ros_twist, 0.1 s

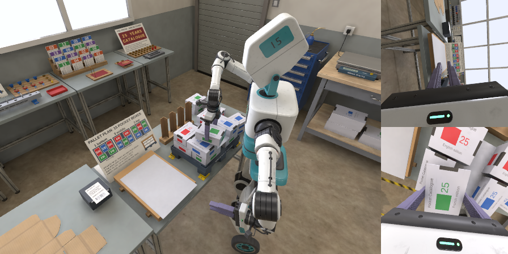R 330 -6 262, 0 0 -100, -21 -98 0, 111. L 236 403 154, 97 -19 -18, 17 -3 98, 19. Base. Camera 191 982 1122, 20 -74 -64, -97 -26 0

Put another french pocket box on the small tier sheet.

right_twist: {linear: {x: -0.006, y: -0.009, z: 0.006}, angular: {x: 0.00, y: 0.00, z: 0.00}}
right_gripper: {position: 0.101}
left_twist: {linear: {x: 0.000, y: 0.000, z: 0.000}, angular: {x: 0.00, y: 0.00, z: 0.00}}
left_gripper: {position: 0.019}
cmd_vel: {linear: {x: 0.000, y: 0.000}, angular: {z: -0.51}}
